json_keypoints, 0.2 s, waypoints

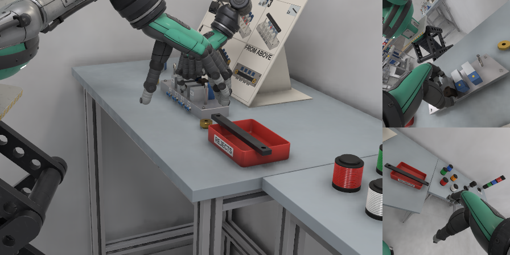R 410 -170 187, 0 0 -100, 99 17 0, 96, tips 15 -12 123, 21 106 124, 4 106 125, -13 107 122, -28 104 102. L 440 328 53, 0 0 -100, 91 41 0, 36, tips 15 -12 124, 15 -82 125, 6 -44 75, -10 -40 66, -21 -39 59. Camera 410 -1021 466, 1 93 -36, 100 -1 2
{"right": {"points": [409.6, -170.6, 306.7, 352.6, -180.2, 186.6, 466.9, -160.5, 186.9], "thumb": [14.9, -12.0, 123.1], "index": [21.1, 105.6, 124.2], "middle": [4.0, 106.3, 125.3], "ring": [-12.5, 106.7, 121.6], "little": [-28.2, 104.4, 102.2]}, "left": {"points": [439.6, 328.1, 172.7, 465.1, 339.1, 52.7, 414.3, 315.9, 52.8], "thumb": [15.2, -12.0, 124.4], "index": [14.7, -82.0, 125.4], "middle": [6.1, -43.7, 74.7], "ring": [-9.9, -39.9, 65.8], "little": [-20.9, -38.8, 59.3]}}

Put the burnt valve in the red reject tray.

{"right": {"points": [409.7, -170.6, 306.7, 352.7, -180.2, 186.6, 467.0, -160.5, 186.9]}, "left": {"points": [439.8, 328.1, 172.6, 457.6, 335.6, 52.5, 422.2, 319.4, 52.6], "thumb": [15.7, -29.6, 122.4], "index": [16.3, -62.8, 122.9], "middle": [6.1, -43.7, 71.7], "ring": [-9.9, -40.4, 63.3], "little": [-20.9, -39.3, 56.8]}}
